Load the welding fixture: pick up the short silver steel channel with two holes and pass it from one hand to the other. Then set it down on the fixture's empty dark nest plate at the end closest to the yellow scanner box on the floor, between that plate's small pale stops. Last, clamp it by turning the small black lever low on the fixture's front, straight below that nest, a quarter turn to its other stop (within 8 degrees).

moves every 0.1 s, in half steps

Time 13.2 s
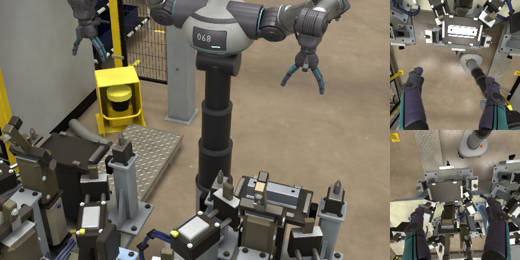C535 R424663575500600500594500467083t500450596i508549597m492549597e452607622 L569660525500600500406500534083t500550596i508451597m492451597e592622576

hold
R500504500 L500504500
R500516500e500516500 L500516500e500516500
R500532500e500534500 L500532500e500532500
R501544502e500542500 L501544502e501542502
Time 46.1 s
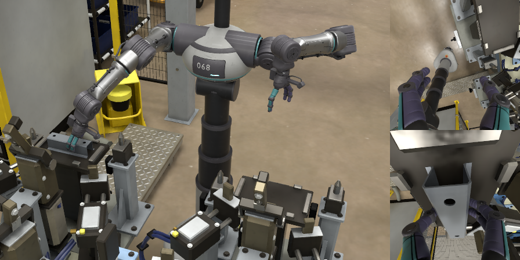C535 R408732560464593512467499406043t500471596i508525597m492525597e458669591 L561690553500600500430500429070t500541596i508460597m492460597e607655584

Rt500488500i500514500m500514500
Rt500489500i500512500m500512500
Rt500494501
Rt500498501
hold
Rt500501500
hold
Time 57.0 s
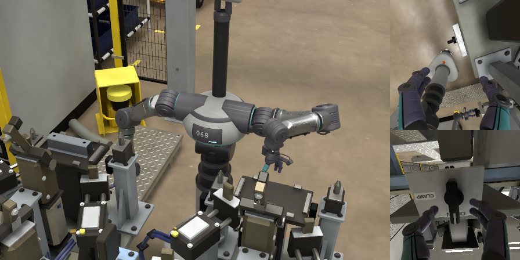C535 R420834611467500406594500467042t500472596i508525596m492525597e433782672 L561757553500600500430500429070t500541596i508460597m492460597e607722584

R493498480e504508499
R494498487
R498500494
R500500497
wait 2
Rt500502500i500498500m500498500
Rt500505500i500495500m500495500
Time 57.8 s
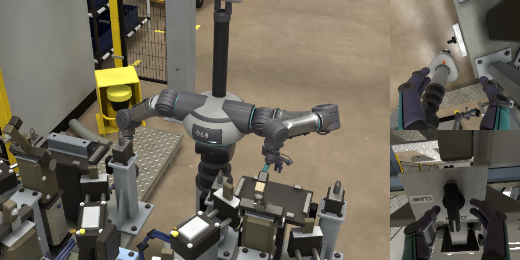C535 R419833608467500406594500467041t500474596i508526596m492526597e434783672 L561757553500600500430500429070t500541596i508460597m492460597e607722584

hold
Rt500505500i500495500m500495500
Rt500505500i500495500m500495500
Rt500506500i500495500m500495500
Rt500506500i500495500m500495500
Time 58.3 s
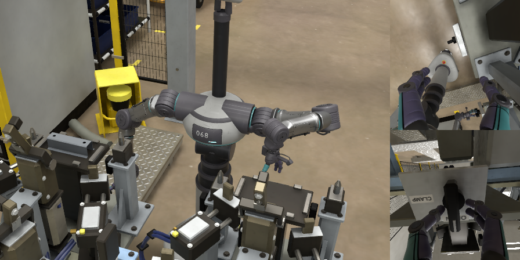C535 R419833608467500406594500467027t500481596i508519597m492519597e434783672 L561757553500600500430500429070t500541596i508460597m492460597e607722584

Rt500506500i500495500m500495500
Rt500506500i500496500m500495500
Rt500506500i500496500m500495500
Rt500501499i500496500m500495500
Ri500496500m500495500
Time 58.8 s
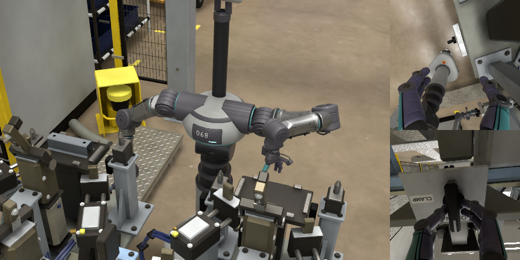C535 R419833608467500406594500467015t500487597i508513597m492512597e434783672 L561757553500600500430500429070t500541596i508460597m492460597e607722584

Rt500500499i500496500m500495500
Ri500496500m500495500
Ri500495500m500499500
Ri500495500
Rt500516493i500489495m500487494
Rt500529481i500479487m500476486
Rt500535468i500471478m500469477
R500500500499500498500
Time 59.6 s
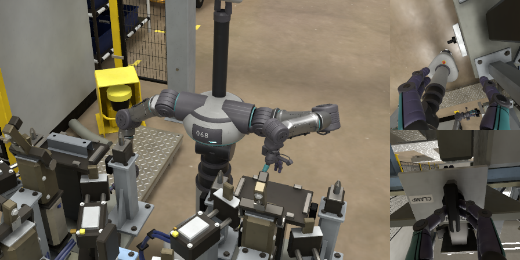C535 R419833608467500406594500467009t500488595i508508596m492508597e434783671 L561757553500600500430500429070t500541596i508460597m492460597e607722584

R500500500496500493500t500533469
R501498502494500484500t500533470
R500498503493500477500m500469477
R500500503489500472500
R500500503488500468500
